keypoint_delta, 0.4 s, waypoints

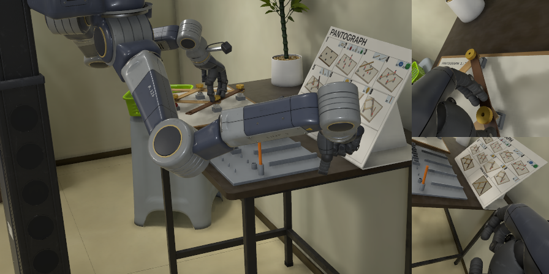R 203 495 1232, -8 95 30, 33 -26 91, 16, tips 18 25 107, 17 68 108, 6 43 74, -10 40 66, -22 39 60. L -2 563 2013, 0 100 0, -46 0 -89, 39, tips 15 -20 124, 23 -74 126, 7 -74 125, -10 -40 66, -21 -40 59. Base. Camera 629, -2 33 94, 100 6 0

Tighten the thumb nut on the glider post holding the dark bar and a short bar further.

R500500500498502496501499504t500500500i500500500m500500500r500500499l500501500 L500500500504500509495501491t500495500i500506500m500505500r500500500l500500500 B500500500
